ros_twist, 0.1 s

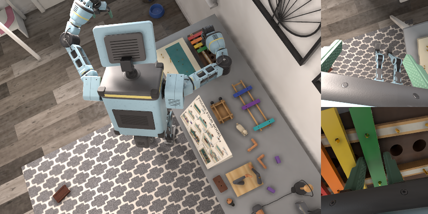R 517 -422 76, 0 0 -100, -86 -52 0, 32. L 544 286 408, 0 0 -100, 0 -100 0, 110. Base. Camera -532 -401 1926, 29 15 -95, 9 -99 -12

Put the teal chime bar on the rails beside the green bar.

right_twist: {linear: {x: -0.001, y: 0.001, z: 0.058}, angular: {x: 0.00, y: 0.00, z: 0.00}}
right_gripper: {position: 0.032}
left_twist: {linear: {x: 0.000, y: 0.000, z: 0.000}, angular: {x: 0.00, y: 0.00, z: 0.00}}
left_gripper: {position: 0.110}
cmd_vel: {linear: {x: 0.000, y: 0.000}, angular: {z: 0.00}}
